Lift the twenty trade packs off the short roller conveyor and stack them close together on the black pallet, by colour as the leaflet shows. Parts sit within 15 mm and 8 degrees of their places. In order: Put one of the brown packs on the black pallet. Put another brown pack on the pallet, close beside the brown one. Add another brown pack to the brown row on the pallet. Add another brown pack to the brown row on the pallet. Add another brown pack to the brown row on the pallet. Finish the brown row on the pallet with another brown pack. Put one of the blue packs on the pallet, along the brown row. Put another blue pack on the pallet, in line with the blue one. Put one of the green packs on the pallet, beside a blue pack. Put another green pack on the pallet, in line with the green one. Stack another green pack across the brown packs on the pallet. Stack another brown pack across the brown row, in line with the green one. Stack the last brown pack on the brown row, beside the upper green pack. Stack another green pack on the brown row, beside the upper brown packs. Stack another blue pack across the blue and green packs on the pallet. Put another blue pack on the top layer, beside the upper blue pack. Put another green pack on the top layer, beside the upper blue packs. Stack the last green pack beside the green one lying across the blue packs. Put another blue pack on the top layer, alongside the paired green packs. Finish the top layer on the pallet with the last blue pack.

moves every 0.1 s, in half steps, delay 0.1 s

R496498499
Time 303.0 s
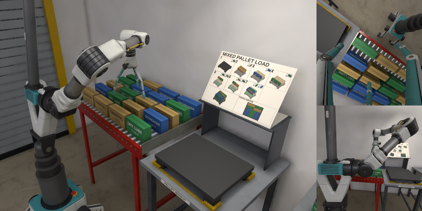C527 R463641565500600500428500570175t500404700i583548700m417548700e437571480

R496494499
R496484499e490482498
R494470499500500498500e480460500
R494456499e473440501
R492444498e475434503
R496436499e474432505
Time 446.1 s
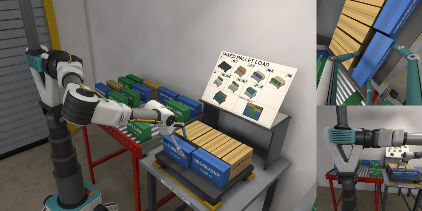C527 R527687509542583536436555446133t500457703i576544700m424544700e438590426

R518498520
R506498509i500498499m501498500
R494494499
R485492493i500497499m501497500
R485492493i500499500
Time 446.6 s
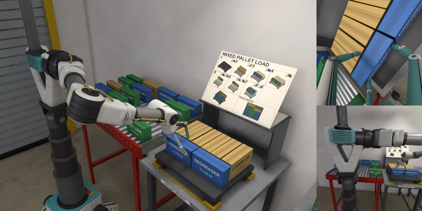C527 R529687510542583536436555447131t500457703i575542699m425543699e440590427

Ri500501501m500501500
hold
hold
Ri500501500
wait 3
R497498504
hold
hold
R494482499t500485497i495497500m505497500e491504496
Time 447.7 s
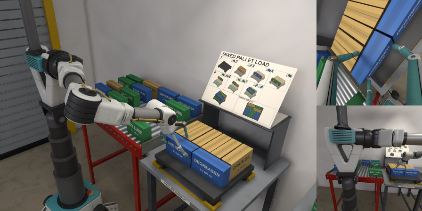C527 R528686510542583536436556447132t500457703i576544700m425543699e439589427

R489464496i491494500m510494500e477504491
R478444499495500503500t500488497i490494500m510494500
R466438507492500509500i490494500m510494500
R453446531484498517500i490494500m511494500
R442462551479500524500i490494500m511494500
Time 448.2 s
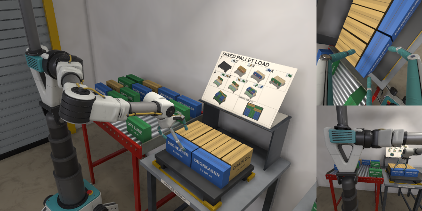C527 R523677510538586533434550444119t500443700i561535700m440535699e436587425

R436480570473500529500i490494500m510494500e587490541
R432494580470500535500t500503500i497498500m503498500e607500553
R430500581470500537500t500513499i486492500m514492500e620510570
R427502583468500536500t500499500i497499500m502499500e624516581
R425502584470500535500i498499500e618522590
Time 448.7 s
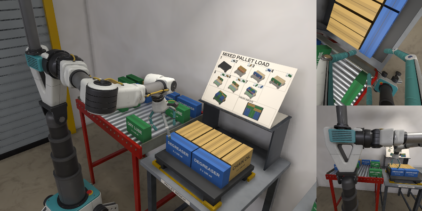C527 R507676525515598513425520437090t500451699i546526700m455526700e458586437

R425502586471500533500
R420504587476500528500t500498500
R414504590484500519500
R407504591492502511500
R401506592
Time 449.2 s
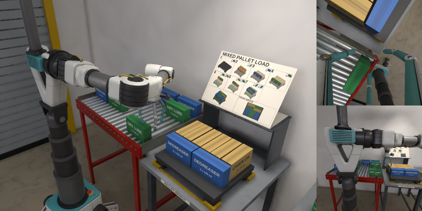C527 R488677544497600497424496436102t500442700i550528700m450529699e479592459

R401508592
R406510589500500502500e551518590
R421508573e540514582
R439506555e528510563
R463504531500502500500e514510532
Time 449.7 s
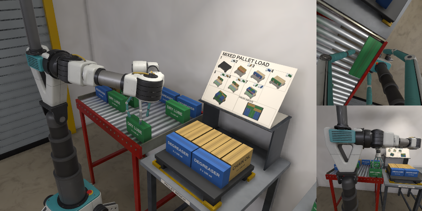C527 R470679561496600496423495436102t500443700i550528700m450529699e490596478

hold
hold
hold
hold
hold
hold
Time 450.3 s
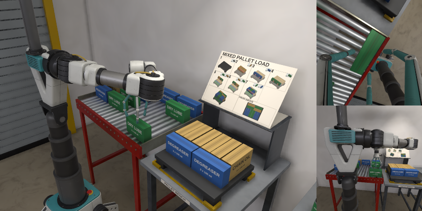C527 R468680563496600496423495437102t500443700i550528700m450529699e491597480

R496498497
hold
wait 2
R496518499
R496540497
R496558497
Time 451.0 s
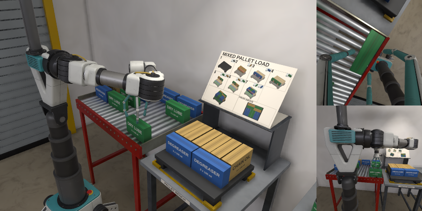C527 R468682562496600496423495437102t500443700i550528700m450529699e491598480

R498562500
R500556502
R501544504
R501524504
R498510502
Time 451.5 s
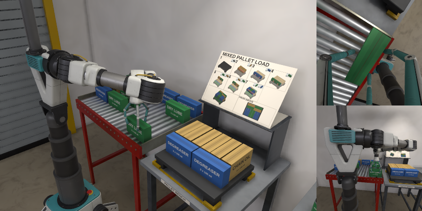C527 R468694563496600496423495437102t500443700i550528700m450529699e491601482

hold
hold
hold
Rt500513500i491495500m509495500
Rt500516500
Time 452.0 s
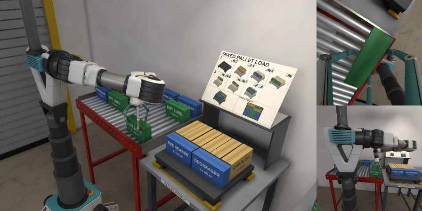C527 R468695563496600496423495437102t500443700i550528700m450529699e491601482

Rt500511502
Rt500509502
Rt500506503
Rt500508502
Rt500511501
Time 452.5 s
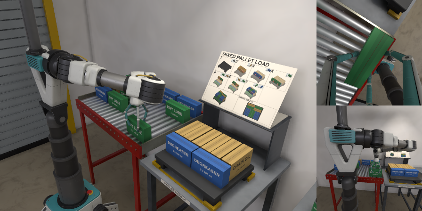C527 R468695563496600497423495437079t500458703i541524700m459524699e491601482

Rt500512500i499498500m501498500
Ri499497499m501496500
Ri498494499m501494500
Ri498492499m502492500
Ri498490499m502490500
hold
R498494500
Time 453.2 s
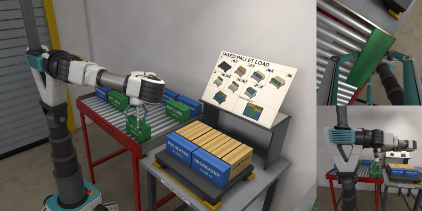C527 R468694563496600497423495437077t500460704i541524699m459524700e491601482

R498468500
R498438502
R498408502
R496398501
R496422501
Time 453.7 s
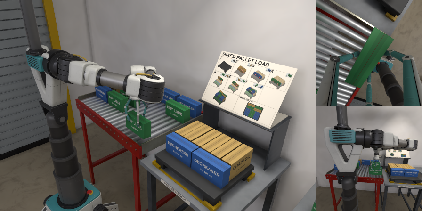C527 R468682563496600497423495437077t500459704i541523699m459523700e491598480

hold
R496486499
hold
hold
R505482485
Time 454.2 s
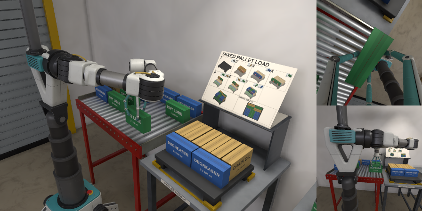C527 R468677563496600496423495437077t500459704i541523699m459523700e491597480

R517468467
R530450443
R540436425
R549428414
R552428407
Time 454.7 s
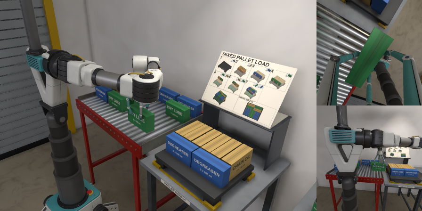C527 R476667551496600497423495437077t500459704i541523699m459523700e483592465

R555436401500500500500
R559450396
R561466392e420486412
R564482389500500500500e420494422
R566494389
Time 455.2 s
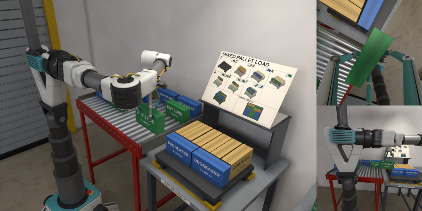C527 R489658528496600497423495437077t500459704i541523699m459523700e467588445

R568504390
R568516390
R568524392
R566532391e455500470
R567536394500498498500
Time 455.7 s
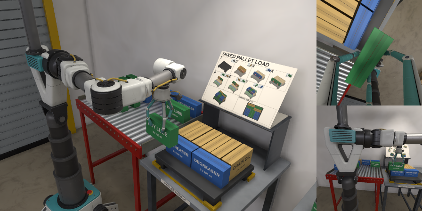C527 R505663504495600497423495437077t500459704i541523699m459523700e454587435

R567538396
R569538396
R571538396e495502497
R573538397e500506500
R574538399e511508506
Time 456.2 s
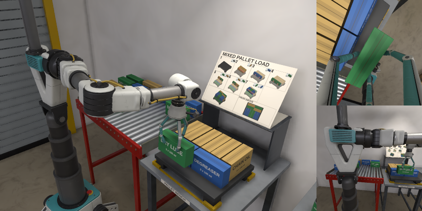C527 R521672480495600498423495436077t500459704i541523699m459523700e451587433

R577536404500500498500e525508516
R578536410e534510522
R580534419e545512530
R568528437e543514529
R555518454
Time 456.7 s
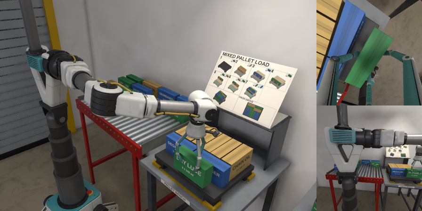C527 R539681461495600499423495436077t500459704i541523699m459523700e457589437

R532506476
hold
R500496500500498498500
hold
R496494501500500498500
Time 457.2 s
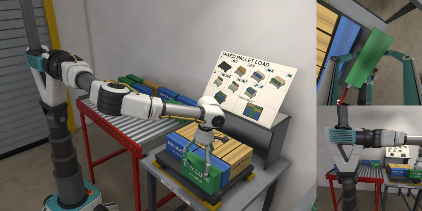C527 R543683458495600499424496435077t500459704i541523699m459523700e460590439

R495494503
R494498511498500498500
R490506518
R490514520
R492522519
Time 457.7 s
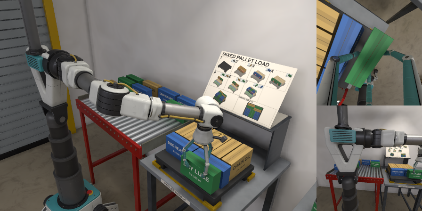C527 R543685460496600498424496435077t500459704i541523699m459523700e460590439

R493526513
R494528507
R495524503500500498500
R496516501
hold
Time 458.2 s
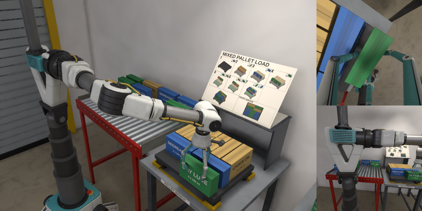C527 R542691461497600498424496435077t500459704i541523699m459523700e461590440

hold
R498496502
hold
hold
Rt500499500i517510500m483510500
Rt500499500
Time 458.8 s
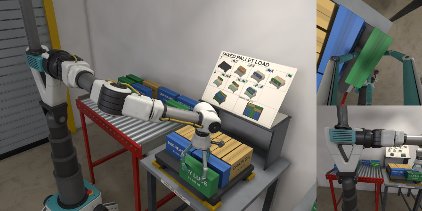C527 R542692461497600498424497435080t500459704i543524699m458524700e461590440

Rt500499500i517509499m483509499
R496500501t500501500i516509498m484510498
Rt500501500i510506499m489506499
Ri506504500m493504500
Ri503502501m496502501
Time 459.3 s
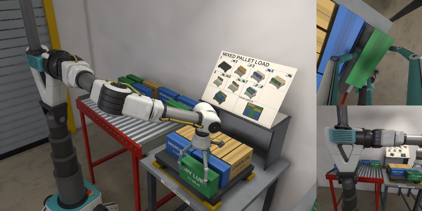C527 R542692461497600498424497435120t500458704i568538699m431539700e461590440

Ri503502501m496502501
Ri503502501m496503501
Ri504503501m495503500
Ri504503501m496503500
Ri505503500
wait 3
R496496501
hold
hold
R494486501506500491500
R492476498514500482500
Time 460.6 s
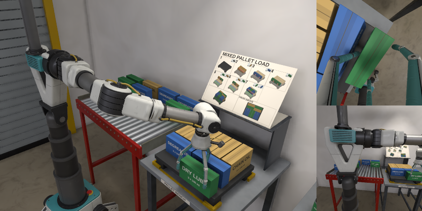C527 R542692462498600499424498435131t500458704i576543699m425543700e460590439

R489470496522500474500
R489470496527500469500e421516449
R491480496530500465500
R491490496530500465500
R491498496530500465500
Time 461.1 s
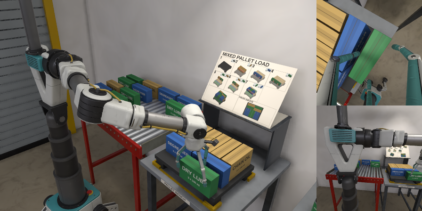C527 R542687462521596517427527437131t500459704i576543699m425543700e443592428

R493498496530500465500
R496500499527500467500
R499500504525500470500
R510500512516500481500
R520498523510500490500
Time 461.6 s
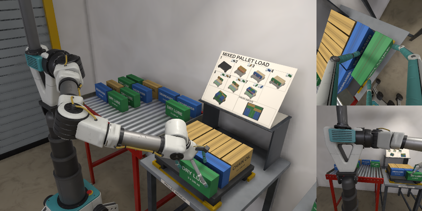C527 R544686463541584535436554445131t500459704i576543699m425543700e427603423

R527496528
R527498528m500499499e532518513
R519498518i499499501e529512510
R507496508m499498499e515508505
R494494499e504504501
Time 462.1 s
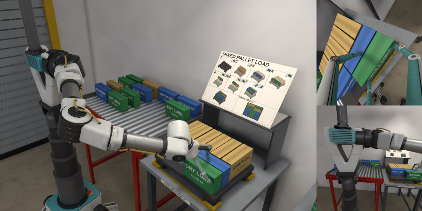C527 R548686467542583536437556446132t500459704i576544700m424544699e431604425

R485490493i499498501m499497501e492506498
R485492493i499499501
Ri500501500m501501501
hold
Ri501501499
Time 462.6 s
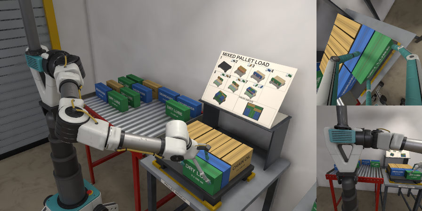C527 R547685465543583536437556446131t500459704i575544700m424543700e429604424

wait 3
R500498502
hold
hold
R496482499t500484495i474485500m526485500
R491464496498500500500
R482444500495500503500
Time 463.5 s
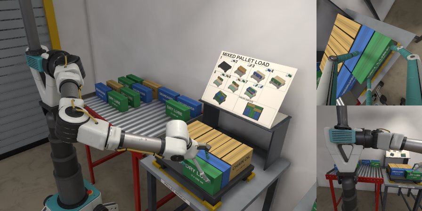C527 R546683465543583536437556446109t500446700i555532700m444532700e428603424

R472434515492500509500t500496499m507496499
R462442543486500518500m502499500e520440500
R455458568481500525500
R448476591475500530500
R446488603471500533500e580444529
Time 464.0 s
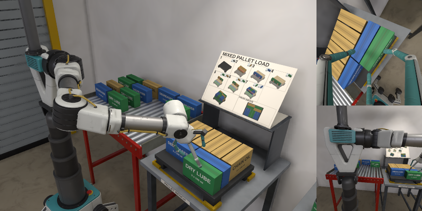C527 R537673473532591526430541441102t500443699i550529700m451528700e432589424

R442494608470498537500m499500500
R444498611470500537500
R442500610473500533500
R439500614476500528500
R433500613481500521500e580512549
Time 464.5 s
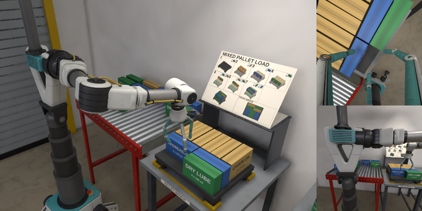C527 R524674496508600506424510435102t500443699i550529700m450528700e452583434

R429500614489500514500e566518545
R429502614e555520540
R427500615
R427502615500498502500
R425500615
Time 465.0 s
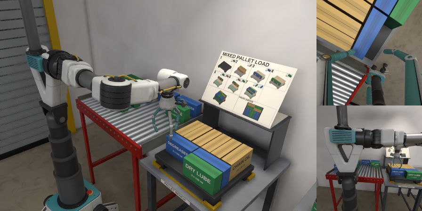C527 R508675521502600501424502435102t500443699i550529700m450528700e465586443

R427500615
R425502613
R427502613
R425502613
R425500615
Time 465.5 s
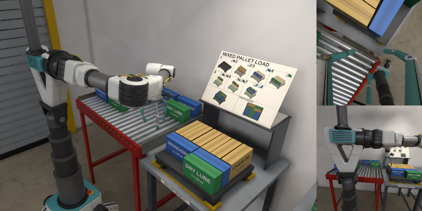C527 R492676546501600500424501435102t500443699i550529700m450528700e479592458

R427500615e561526597
R425500613e557524608
R427500613e552522613
R425502613e546524622
R427502613
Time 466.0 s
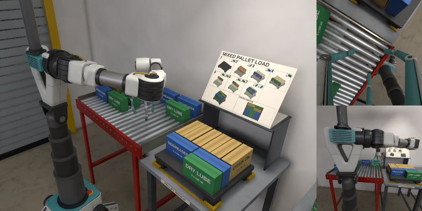C527 R477676571501600500424501435102t500443699i550529700m450528700e492598484

R425502613
R425502613
R425500613
R425500613
R425500613e497512632
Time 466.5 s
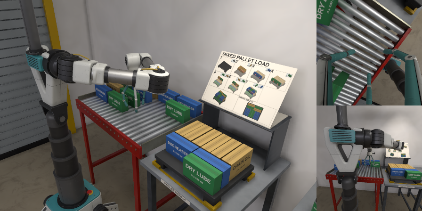C527 R461677596501600500424501435102t500443699i550529700m450528700e497604516

R425502613
R427502613
R427502613
R427502613
R425500613
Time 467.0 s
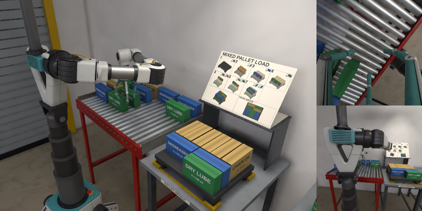C527 R445678621501600500424501435102t500443699i550529700m450528700e492606546

R425500613
R425500613
R428502610
R431502604
R443502586
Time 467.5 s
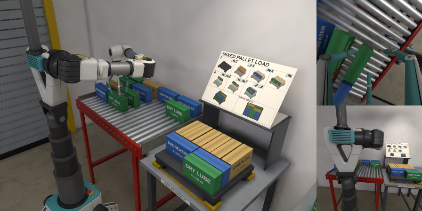C527 R430679646501600500424501435102t500443699i550529700m450528700e478607572

R455502566502498498500
R474502537
hold
R497498504
hold
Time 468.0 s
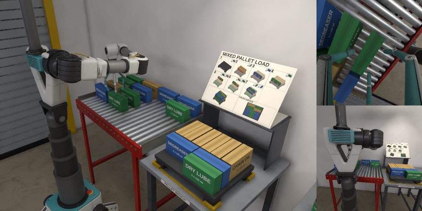C527 R425679655502600500425501434102t500443699i550529700m450528700e472607580

hold
R496498499
hold
hold
R495498497
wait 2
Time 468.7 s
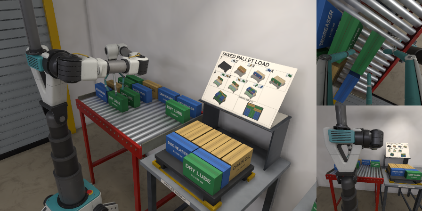C527 R424679654502600501425502434102t500443699i550529700m450528700e472607579

hold
hold
R496520499500502500500
R496540499
R496560499
R498564502
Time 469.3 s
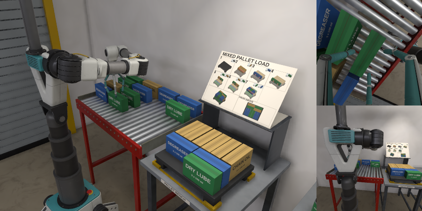C527 R424685654501600501424501435102t500443699i550529700m450528700e471610579

R500558502
R502544502
R500526502
hold
hold
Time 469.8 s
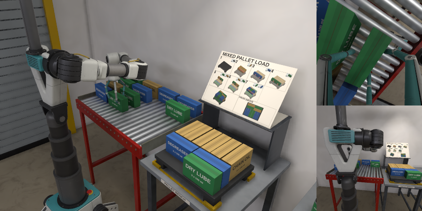C527 R425694655501600501424501435102t500443699i550529700m450528700e470615579

hold
Rt500513500i491494500m509495500
Rt500515501
Rt500511502
Rt500509502
Rt500509502
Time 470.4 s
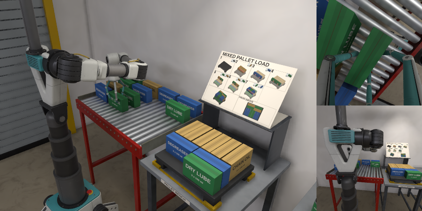C527 R425694655501600501424502435080t500456701i541524700m458524700e470615579

Rt500511501
Rt500511500i499499500m501499500
Rm502498499
Ri498496499m503496499
Ri498494499m503493498
Ri497492499m503492499
Ri497491499m503490499
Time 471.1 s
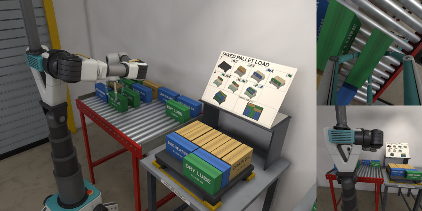C527 R425694655502600501424502435077t500460703i541524699m459525699e470615579

hold
R498494500
R498470502
R498442502
R498412502
R496402499
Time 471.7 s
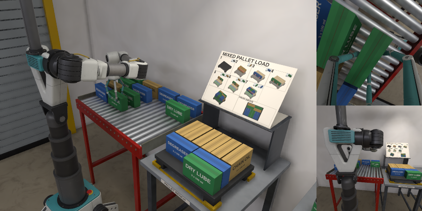C527 R425689655502600501424502434077t500459703i541523699m459523699e471611579

R496426499
hold
hold
R498494500
R498494500500500500500
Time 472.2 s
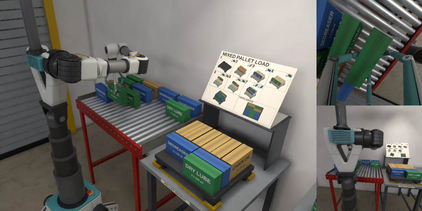C527 R425678655501600501424501435077t500459703i541523699m459523699e472607580

R500494498
R512492484
R527488467
R549484441
R564478421
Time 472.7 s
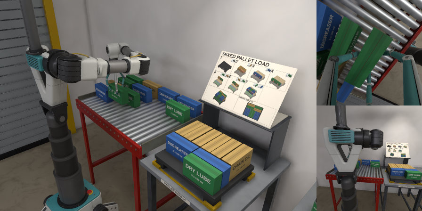C527 R429677650501600501424502435077t500459703i541523699m459523699e476606574

R570476402
R569474394
R567476387
R565476387
R563474385
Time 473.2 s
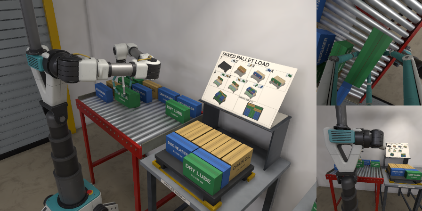C527 R445672627501600502424502435077t500459703i541523699m459523699e490604551

R561474384
R561474384e532480368
R559474384e525476362
R559474384500500498500
R557474383
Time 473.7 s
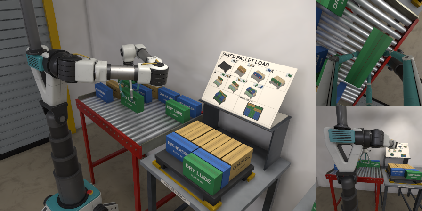C527 R459668602501600502424502435077t500459703i541523699m459523699e497600521

R557474383
R555474383
R555474383
R556474381
R556474381
